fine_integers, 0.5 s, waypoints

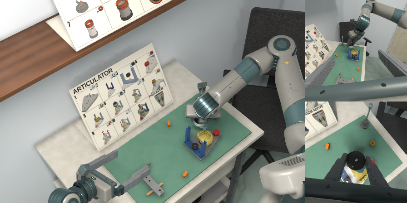R 525 -364 138, 26 -39 -88, -84 -55 0, 53. L 537 65 348, -13 -94 -33, -97 5 23, 128. Camera 38 586 1522, 39 -51 -77, -81 -59 -2
52493,-36352,13816,25001,-13523,6320,5318,53713,6462,34792,14817,-13290,7940,12800

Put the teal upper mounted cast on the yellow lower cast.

49094,-35182,14475,21346,-17840,5359,4027,53705,6481,34809,14809,-13294,7953,12800
